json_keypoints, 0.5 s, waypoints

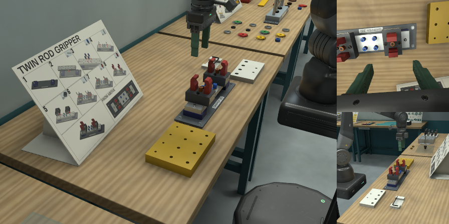R 423 251 227, 0 0 -100, -1 100 0, 70. Base. Camera 53 1173 616, 39 -75 -53, -88 -47 1
{"arm": {"points": [422.7, 250.8, 346.7, 422.9, 206.5, 226.5, 422.3, 296.2, 226.9]}, "base": [0.0, 0.0, 0.000]}

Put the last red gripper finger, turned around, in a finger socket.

{"arm": {"points": [430.6, 251.8, 356.0, 430.8, 207.0, 236.0, 430.3, 296.7, 236.1]}, "base": [0.0, -0.2, 0.000]}
